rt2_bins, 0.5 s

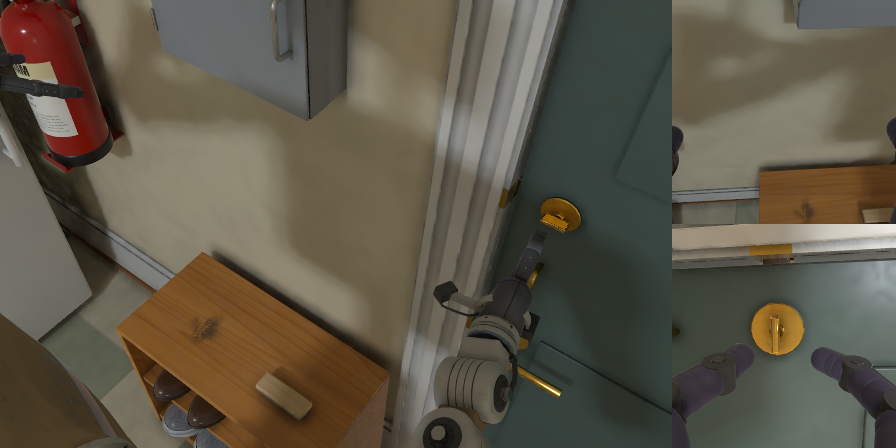R 616 -288 1166, 98 16 -7, 9 -8 99, 35, tips 0 -27 146, 0 25 146. L 417 440 1252, 87 -5 -50, -4 -100 4, 126, tips 0 75 146, 0 -74 147. Camera 25 -407 1836, 53 40 -75, 60 -80 0

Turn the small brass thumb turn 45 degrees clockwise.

0 131 129 127 114 119 111 178 128 128 128 128 128 128 128 128 128 128 128 128 0 128 128 128 128 128 128
